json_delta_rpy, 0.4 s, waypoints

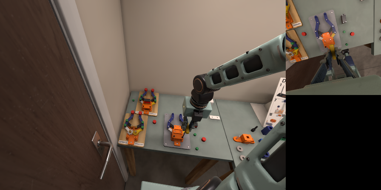R 364 -15 954, 0 0 -100, 1 -100 0, 14. Base. Camera -1 146 1536, 68 10 -73, 14 -99 0

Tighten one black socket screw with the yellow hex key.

{"arm": {"position": {"x": 0.0, "y": 0.0, "z": 1.0}, "rotation": {"roll": 0.0, "pitch": 0.0, "yaw": -2.9}, "grip": 0.00}, "base": {"forward": 0.0, "left": -0.1, "turn_left": 0.0}}
